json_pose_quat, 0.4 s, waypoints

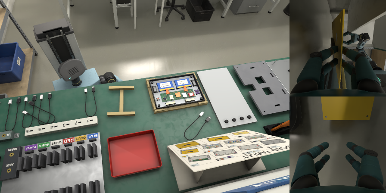R 373 -251 181, 0 21 -98, 100 1 0, 42, tips 19 -29 131, 19 29 131, -19 29 131, -19 -30 131. L 404 76 128, 1 -100 -1, 0 -1 100, 0, tips 19 7 130, 19 -4 130, -19 -4 130, -19 7 131. Base. Camera 914 65 1631, -44 27 -86, 45 89 5
{"right": {"position": [0.373, -0.251, 0.181], "rotation": [0.075, -0.700, -0.706, -0.075], "gripper": 0.042, "thumb": [0.019, -0.029, 0.131], "index": [0.019, 0.029, 0.131], "middle": [-0.019, 0.029, 0.131], "ring": [-0.019, -0.030, 0.131]}, "left": {"position": [0.404, 0.076, 0.128], "rotation": [0.705, 0.709, 0.002, 0.005], "gripper": 0.000, "thumb": [0.019, 0.007, 0.130], "index": [0.019, -0.004, 0.130], "middle": [-0.019, -0.004, 0.130], "ring": [-0.019, 0.007, 0.131]}, "base": [0.000, 0.000, 0.000]}

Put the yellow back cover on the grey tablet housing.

{"right": {"thumb": [0.019, -0.028, 0.131]}, "left": {"position": [0.409, 0.074, 0.160], "rotation": [0.708, 0.706, 0.002, 0.004], "thumb": [0.019, -0.020, 0.111], "index": [0.019, 0.036, 0.093], "middle": [-0.018, 0.033, 0.096], "ring": [-0.018, -0.034, 0.095]}}
